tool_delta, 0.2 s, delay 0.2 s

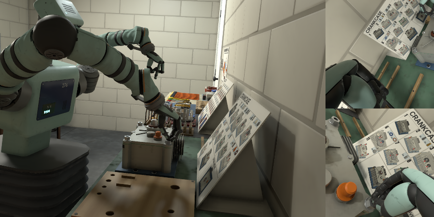R 33 257 886, 1 100 0, 95 -1 30, 0, tips 13 39 100, 18 46 104, 4 48 104. L -26 98 1289, 0 100 0, -89 0 46, 0, tips 18 -37 67, 14 -40 105, 5 -37 62. Camera 1241, 1 18 98, 100 -6 0

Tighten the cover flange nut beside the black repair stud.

R500500507501500500500t501502500i500495499m500498499 L500499500t500500500i500499500m500500500
